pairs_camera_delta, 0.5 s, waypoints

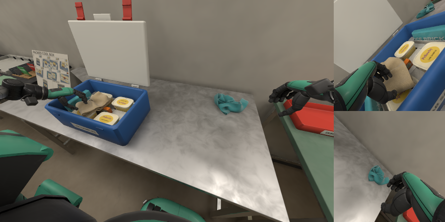R 399 -17 399, 5 57 82, 8 -82 57, 47, tips 15 16 124, 21 78 125, 4 77 125, -12 78 122, -28 80 109. L -471 -34 605, 16 57 80, -62 69 -37, 37, tips 15 -20 124, 21 -73 126, 4 -73 126, -13 -73 122, -27 -75 109. Base. Head 20 40. Camera 1333, -3 -71 -71

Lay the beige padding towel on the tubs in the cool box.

R: position x=+0 y=+0 z=+0 thumb thumb_x=+0 thumb_y=-1 thumb_z=+0 index index_x=+0 index_y=+0 index_z=+0 ring ring_x=-1 ring_y=+0 ring_z=+0 | L: position x=+1 y=+12 z=+10 rotation rx=-0.1 ry=+0.0 rz=-0.1 thumb thumb_x=+0 thumb_y=+0 thumb_z=+0 index index_x=+0 index_y=+0 index_z=+0 middle middle_x=+0 middle_y=+0 middle_z=+0 ring ring_x=+0 ring_y=+0 ring_z=+0 little little_x=+0 little_y=+0 little_z=+0 | base forward=+0 left=+0 turn_left=+0.0
